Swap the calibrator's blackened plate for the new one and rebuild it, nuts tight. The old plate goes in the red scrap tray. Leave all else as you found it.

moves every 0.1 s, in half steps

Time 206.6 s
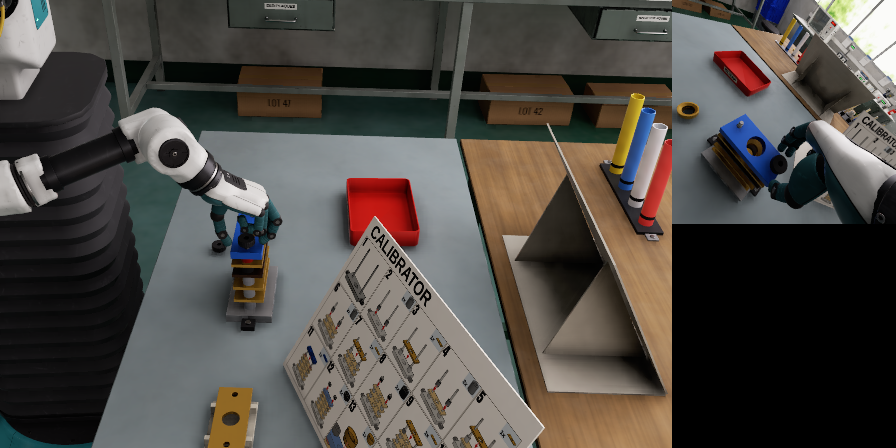C535 R468678492500600501597500522042t515518624i524575625m506575625r490541565l478539558e368643465

R501498502498572501500r500499501
R502498504498572501500r500499501
R500498504500574500500
R497498504500574500500
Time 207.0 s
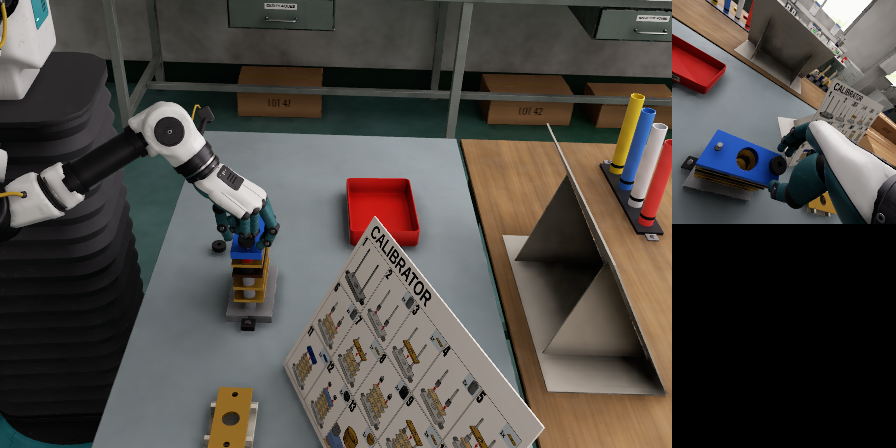C535 R469678492501600501597499474042t515518624i524575625m506575625r490540566l478540559e371660481

R499498503499572503500
R499500503499574503500
R500500504499572503500
R500500504499572503500
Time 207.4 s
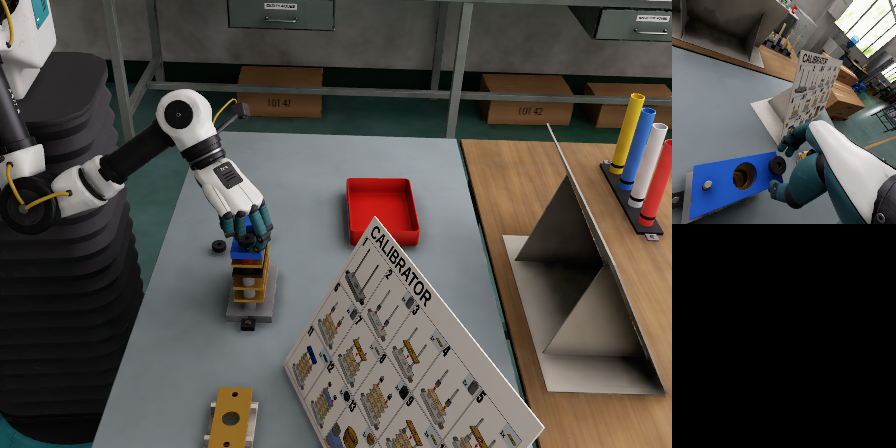C535 R468678491501600501573500431042t515518624i524575625m506575625r490540566l478540560e380671504

R500498504499572503500
R499498503499572503500
R498498505499566503500
R498498505499556503500
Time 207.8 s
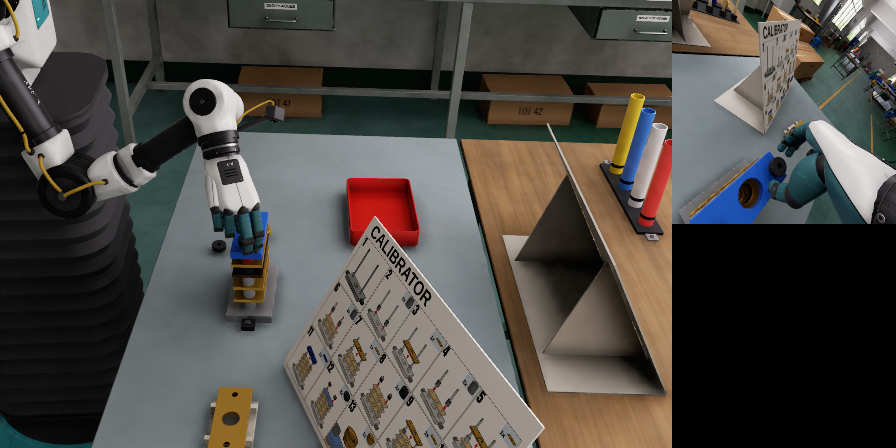C535 R468678491501600500539500408042t515518624i524575625m506575625r490540566l478540560e390672518

R498498505499542503500
R499498503498528501500
R498498501500514500500
hold
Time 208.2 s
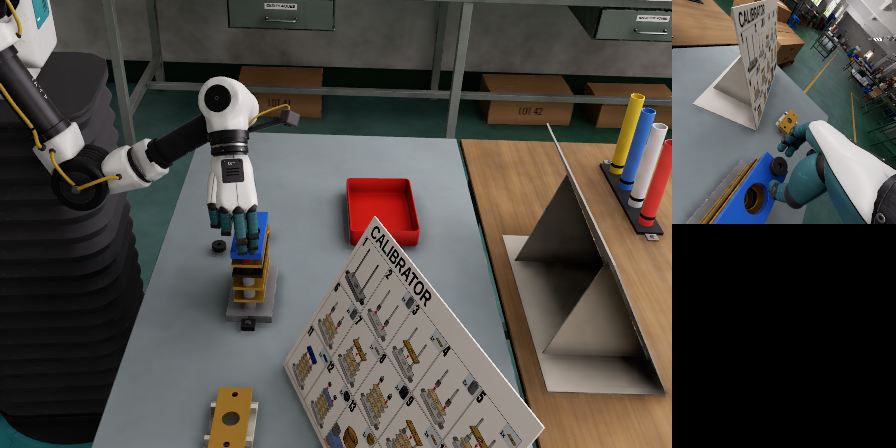C535 R469678492500600500518500402042t515518624i524575625m506575625r490540566l478540560e395671523

hold
hold
R499498503t500504500i500495500m500496500
R499500503
Ri500495500
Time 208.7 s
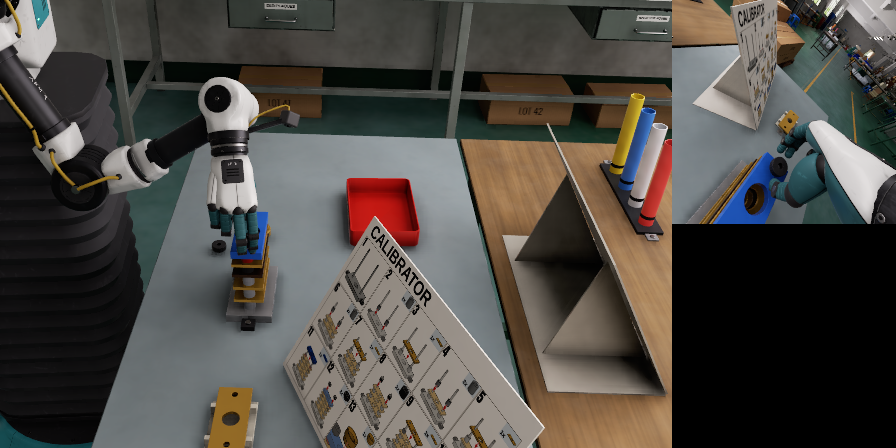C535 R469679492500600500518500402036t515521624i524572625m506572625r490540566l478540560e395670522

Rt500503500i500495500m500496500
R497496504500494500500t500503500i500495500
R497496504500490500500i500495500m500496500
R499496503500480500500t500503500i500495500m500496500
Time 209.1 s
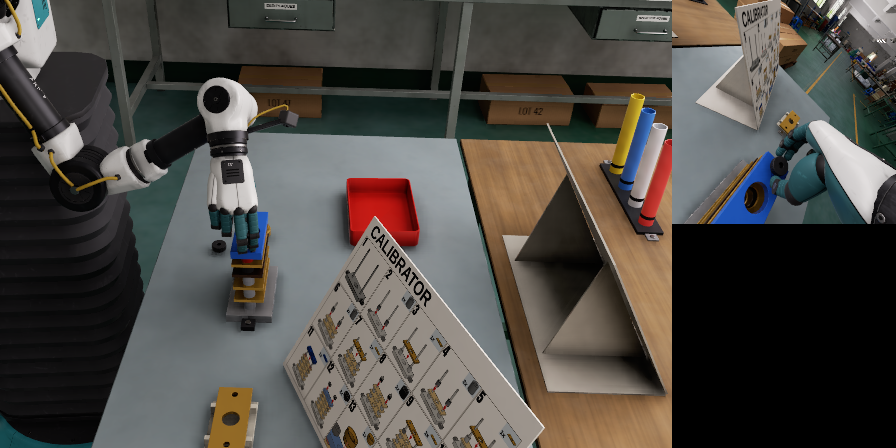C535 R469679492500600500521500402028t515524624i524566625m506568625r490540566l478540560e394671522

R498496501500472500500t500503500i500495500
R496496502500466500500t500503501i499500500m500496501
R496496502500462500500t500503501m500496501
R497496504500460500500t500499500m500496500
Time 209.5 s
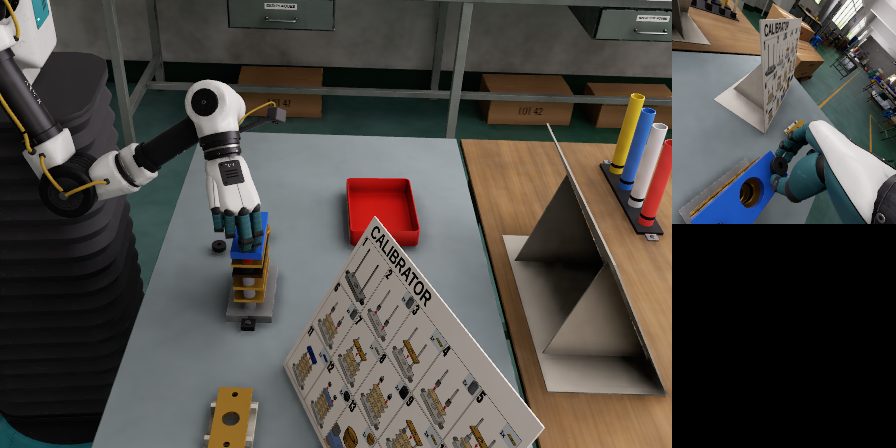C535 R468679492500600500541500409024t515526625i524565626m506564626r490540566l478540560e390672518

R499496503499458498500t500502500i500498500m500499500
R498496501499458498500t501512497i500493499m500495498r500500499l501500499
R498496501500458500500t502523493i499488496m499490495r500500497l501500497
R499496503500458500500t502530489i498485495m499487494
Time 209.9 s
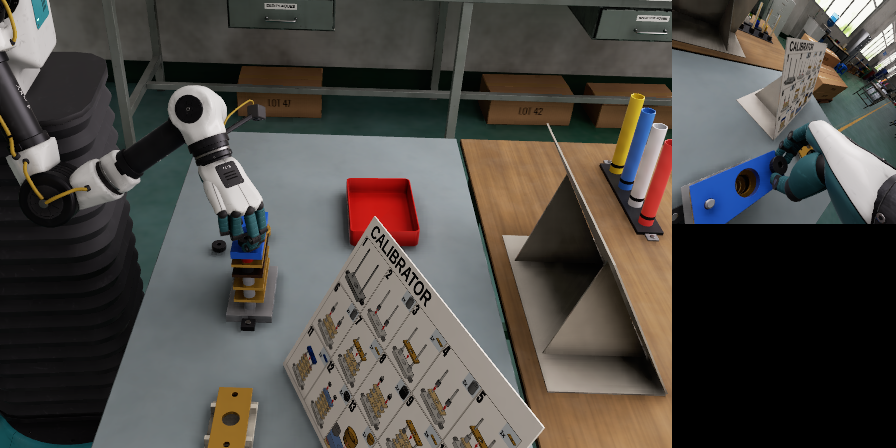C535 R468679492500600500565500424020t516528624i524564626m506562625r490540565l479540558e384673511

R499496503500458500500r500500497
R499494503500460500500t501521493i498489496m500491496r500500497l500500498
R499494503500460500500t501519494i498489497l500500498
R498494501502458499500t501521493i498488496m500490496r500500497l500501498
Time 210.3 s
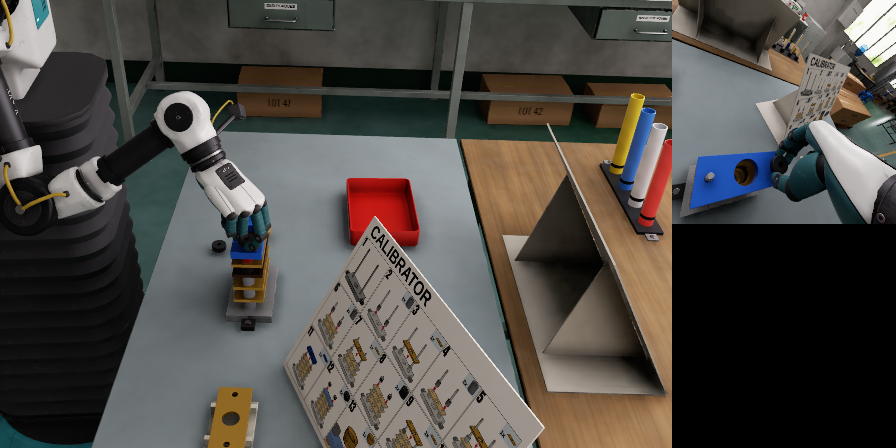C535 R468679492499600500582500442019t516529624i524564625m506562625r490540561l479540556e379671501

R498494501502458499500t501523493i498487496r500500497l500501498
R499494503500460500500t501524492m500489496l500501498
R499494503499460498500t501526491i498485495m500488495r500501498l500501498
R499494503499458498500t502527490i498484495m500487494l500501498
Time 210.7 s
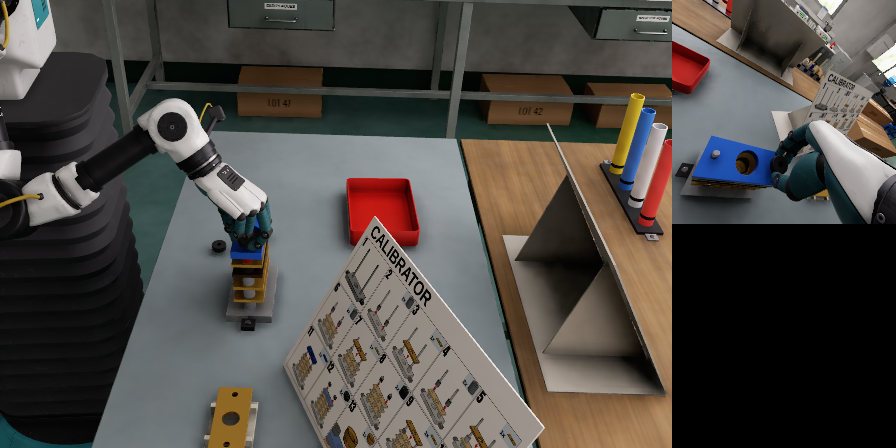C535 R469679492500600500595500470019t516529624i524564626m506562625r491540558l479541553e373664487

R499494503502458499500r499501499
R499496503502458499500r499501499
R497494504502460499500
R497496504500458500500
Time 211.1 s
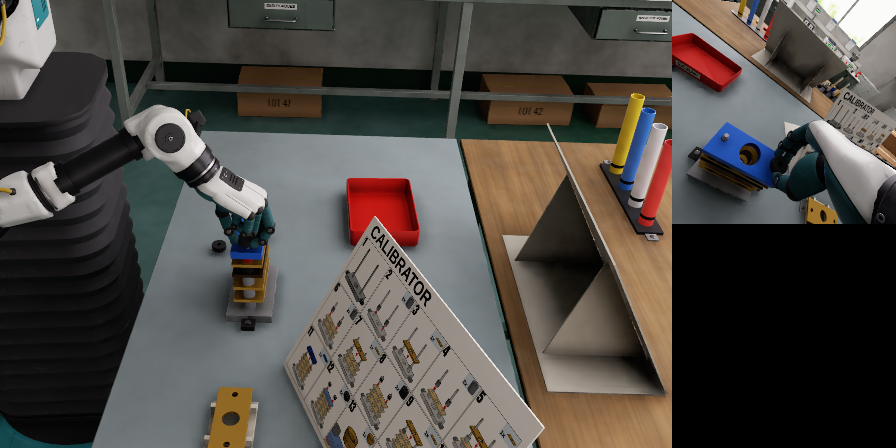C535 R469678492500600500600500498019t515529624i525564626m507562625r490541557l478542552e369654474

R497496504500460500500r500501499l500500499
R497498504500458500500
R497498504500460500500
R496498502501458502500
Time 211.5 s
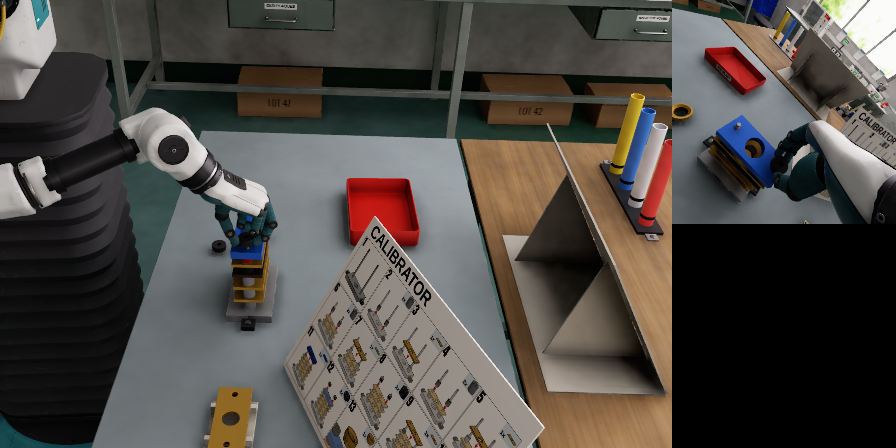C535 R469678492500600500597500526018t514530624i525564626m507563625r490542556l478542551e368644466

R496498502501458502500
R498498501501458502500t506527490i496484494m498485493r500501500
R496496502500460500500
R496496502500458500500
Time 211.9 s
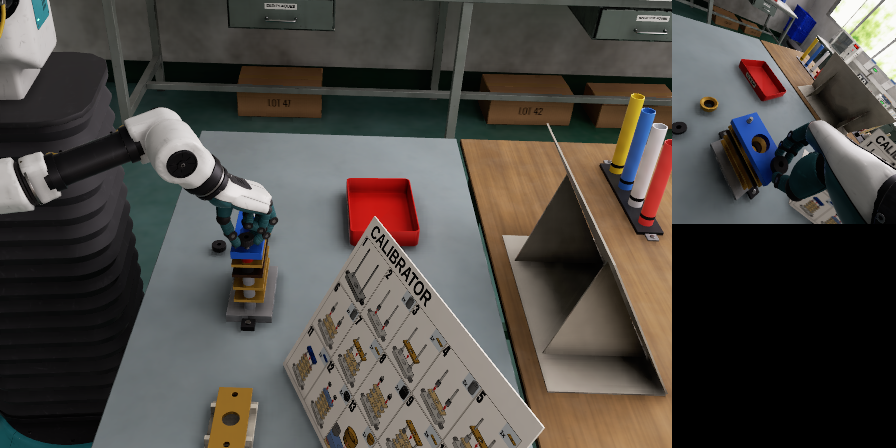C535 R469678492500600500586500552018t515530624i524564626m505563625r490543556l478542551e371640464

R498498501500458500500
R496498502500458500500
R496498502500458500500
R496498502501460502500
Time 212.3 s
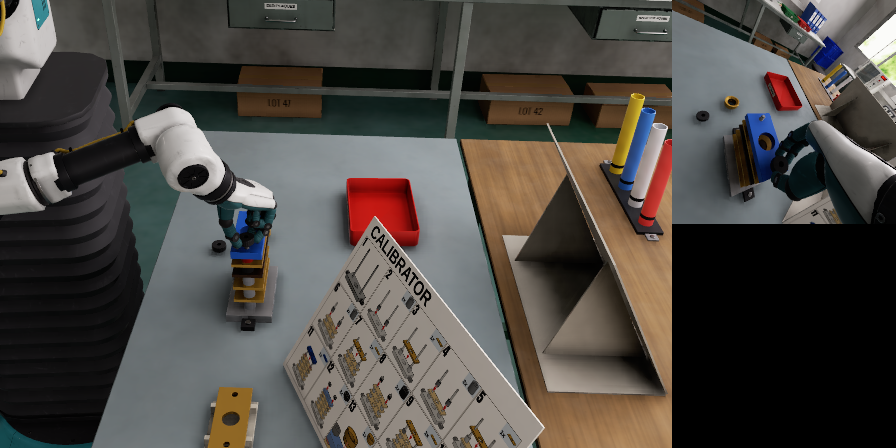C535 R469678492501600500568500574018t516530624i524564626m505562625r490543556l478542551e375641466

R496498502501460502500
R496496502501458502500
R496496502500458500500
R496496502498458501500
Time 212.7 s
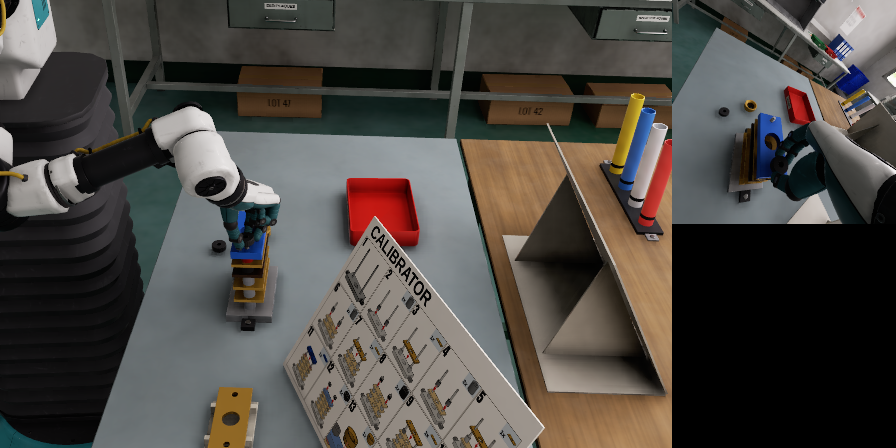C535 R469678492500600501548499588018t516530624i524564626m505562625r490543556l478542551e382644470

R498496501498458501500t503527490m501487495
R498496501498458501500
R496496502500460500500
R496496502500462500500
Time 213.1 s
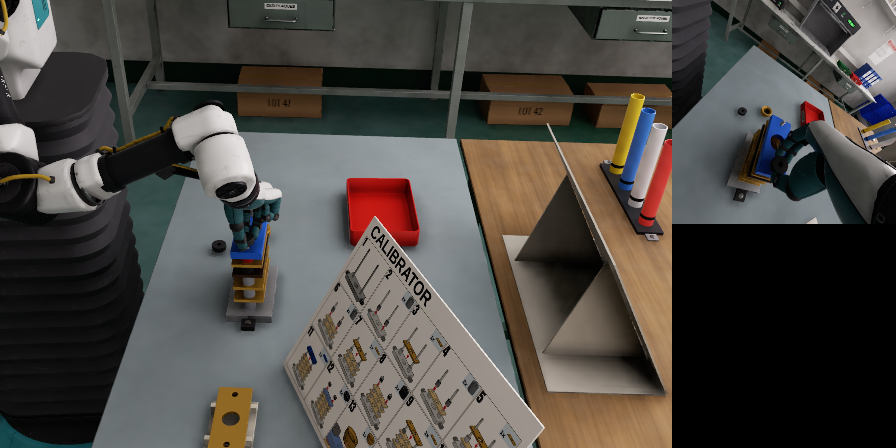C535 R469678492500600500518500598019t516529624i524564626m507562625r490543556l478542551e391647476

R496496500501468502500
R494496501499476503500
R495496503498484501500
hold
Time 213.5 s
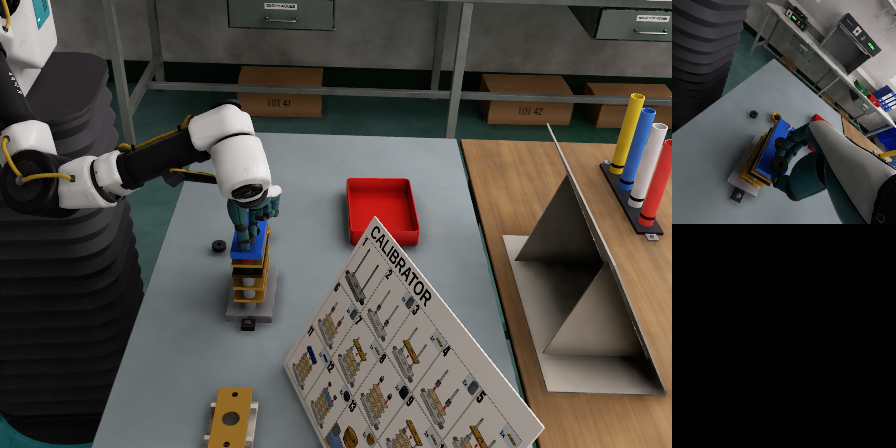C535 R469678492500600500500500600019t516529624i524564626m507562625r490543556l478542551e396647481

hold
hold
R496494500
R496492500
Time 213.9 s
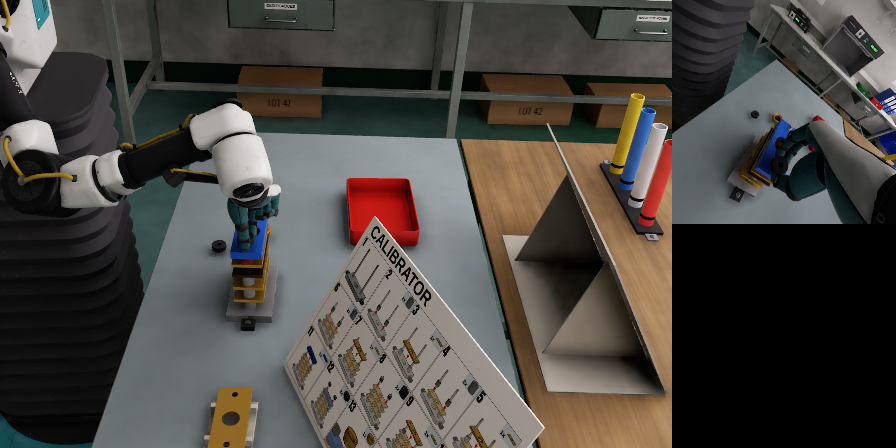C535 R469678492500600500499500600019t516529624i524564626m507562625r490543556l478542551e397647481

R496490500
R496488500
hold
hold
